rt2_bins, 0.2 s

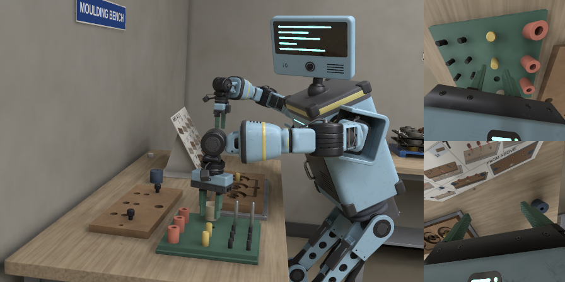R 421 -409 171, -1 1 -100, -37 -93 0, 110. L 571 472 71, 0 0 -100, 82 -57 0, 36. Base. Camera 742 1669 519, -13 -97 -19, -99 12 6

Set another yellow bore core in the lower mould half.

0 128 128 128 128 128 128 0 128 128 122 128 128 129 172 128 128 128
